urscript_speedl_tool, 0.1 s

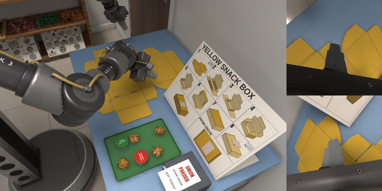R 44 613 618, 60 76 24, -22 44 -87, 0. L -98 582 950, 37 91 18, 84 -25 -48, 0. Base. Camera 1528, 0 77 64, 100 0 0

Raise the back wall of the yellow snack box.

speedl(in_tool([0.042, -0.010, 0.056, -0.01, 0.05, -1.68]), a=5) # right
rq_move(255) # right
speedl(in_tool([-0.033, 0.110, 0.116, -0.23, 0.50, 1.49]), a=5) # left
rq_move(255) # left
set_base([0.000, 0.000, 0.00])
